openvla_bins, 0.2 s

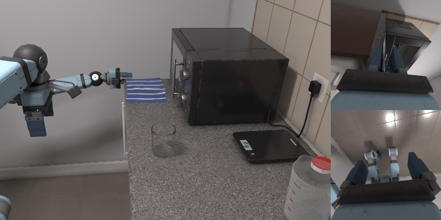R -332 31 818, -3 88 48, 14 48 -87, 94. L -183 -166 1574, 99 -4 14, 4 -87 -49, 22. Camera 617, 3 -88 -48

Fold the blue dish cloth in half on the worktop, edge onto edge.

128 128 128 128 128 128 255 128 128 128 127 128 127 51
